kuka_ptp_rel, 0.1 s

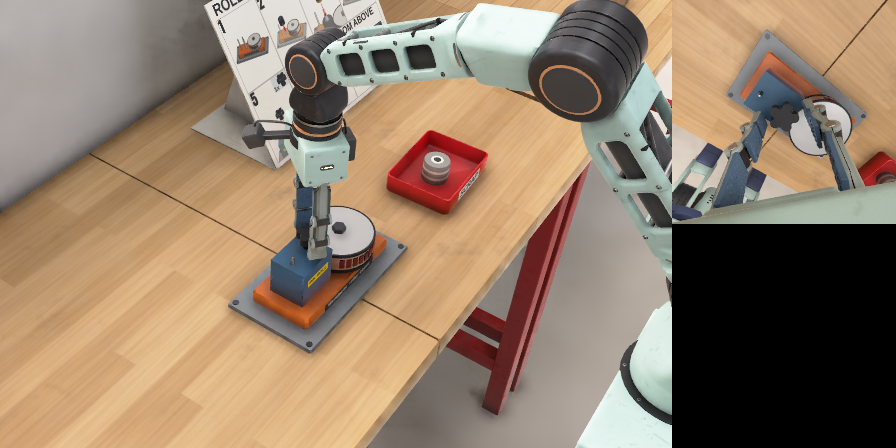R joints -28 33 -29 91 18 60 121, 552 67 987, 0 0 -100, 79 -61 0, 53. Torso joints 352. Base. Camera 27 882 1890, 38 -64 -67, -83 -56 7

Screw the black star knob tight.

PTP_REL {A1 1.97, A2 -0.50, A3 2.52, A4 0.01, A5 -1.39, A6 -0.20, A7 -10.24}
